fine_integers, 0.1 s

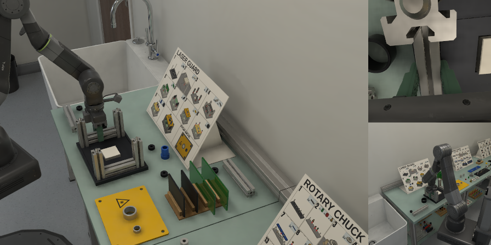R 379 -219 918, 0 0 -100, -34 -94 0, 30. Base. Camera -377 -1413 1923, 59 58 -57, 70 -72 -1
37934,-21911,91779,30906,-5467,35,2983,0,0,0

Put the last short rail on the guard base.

37910,-21961,91754,30903,-5467,60,0,4,13,0
